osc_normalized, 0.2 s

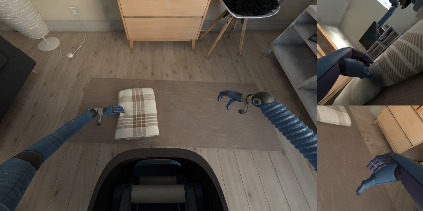R 619 -480 262, 0 0 -100, 87 50 0, 71, tips 15 -2 142, 23 84 142, 6 84 142, -10 85 137. L 632 317 63, 13 -75 -65, -11 64 -76, 45, tips 15 -2 143, 23 -62 143, 6 -61 143, -10 -60 138. Camera 276 -1 982, 42 -1 -91, -1 -100 0

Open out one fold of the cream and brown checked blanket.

[0.000, 0.000, 0.000, 0.000, 0.000, 0.000, -0.22, 0.000, 0.000, 0.000, 0.000, 0.000, 0.000, 0.000, 0.000, 0.000, 0.000, 0.000, 0.000, 0.007, -0.036, 0.107, 0.000, 0.000, 0.000, 0.37, 0.004, 0.007, -0.002, 0.002, 0.023, -0.001, 0.000, 0.024, -0.001, 0.000, 0.019, -0.001]
